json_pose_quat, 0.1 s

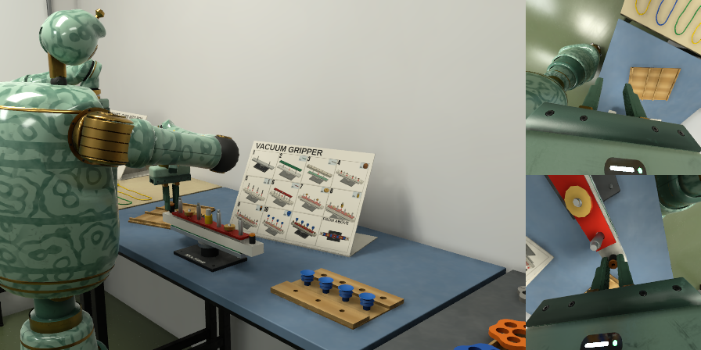R 389 68 112, 1 0 -100, -98 19 -1, 15. L 283 345 289, -1 -1 -100, 98 18 -1, 37. Base. Camera -465 -1359 586, 63 74 -23, 76 -65 -1
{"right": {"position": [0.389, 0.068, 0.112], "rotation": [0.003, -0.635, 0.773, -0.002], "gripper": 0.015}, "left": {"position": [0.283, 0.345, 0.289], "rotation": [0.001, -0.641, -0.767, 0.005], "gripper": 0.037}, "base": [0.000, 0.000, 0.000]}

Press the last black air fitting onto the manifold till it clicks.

{"right": {"position": [0.389, 0.069, 0.104], "gripper": 0.000}}
